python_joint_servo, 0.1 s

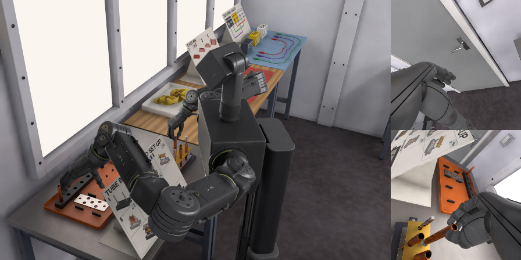R joints 90 141 -117 117 118 -44 -72, 175 -487 1024, 4 2 -100, 90 44 5, 6, tips 13 30 104, 20 50 105, 5 49 105, -8 35 48, -18 35 44. L joints 117 52 -95 119 79 -82 68, 493 165 1297, 0 0 -100, -100 0 0, 81, tips 13 10 103, 18 -89 104, 3 -90 105, -11 -90 102, -24 -88 86. Torso joints 875. Base. Camera 322 1103 2071, -13 -84 -53, -99 12 4
right.servo_j([1.570, 2.455, -2.050, 2.046, 2.064, -0.776, -1.254])
right.gripper.move(0.006)
right.move_thumb(0.013, 0.030, 0.104)
right.move_index(0.020, 0.050, 0.105)
right.move_middle(0.005, 0.049, 0.105)
right.move_ring(-0.008, 0.035, 0.048)
right.move_little(-0.018, 0.035, 0.044)
left.servo_j([2.048, 0.907, -1.657, 2.072, 1.374, -1.430, 1.183])
left.gripper.move(0.081)
left.move_thumb(0.013, 0.010, 0.103)
left.move_index(0.018, -0.089, 0.104)
left.move_middle(0.003, -0.090, 0.105)
left.move_ring(-0.011, -0.090, 0.102)
left.move_little(-0.024, -0.088, 0.086)
torso.move(0.875)
base.move(0.000, 0.000, 0.000)

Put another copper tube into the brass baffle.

right.servo_j([1.560, 2.445, -2.067, 2.037, 2.079, -0.756, -1.275])
right.gripper.move(0.000)
right.move_thumb(0.013, 0.040, 0.101)
right.move_index(0.019, 0.045, 0.104)
right.move_middle(0.005, 0.044, 0.103)
right.move_ring(-0.009, 0.035, 0.048)
right.move_little(-0.018, 0.034, 0.044)
left.servo_j([2.044, 0.908, -1.660, 2.075, 1.368, -1.427, 1.186])
torso.move(0.877)
